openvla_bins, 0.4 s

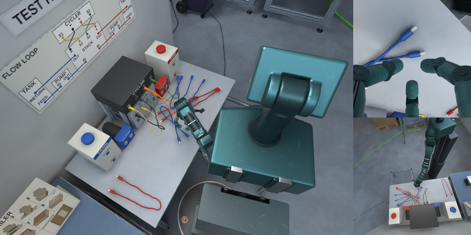R 45 47 1249, -4 66 75, -40 68 -62, 29, tips 0 -23 153, 19 11 153, -20 11 152. Base. Camera 2055, -6 -50 -86

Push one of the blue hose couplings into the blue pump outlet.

131 143 158 132 148 87 49 128 128 128 128 128 128 128 128 128 128 128 128
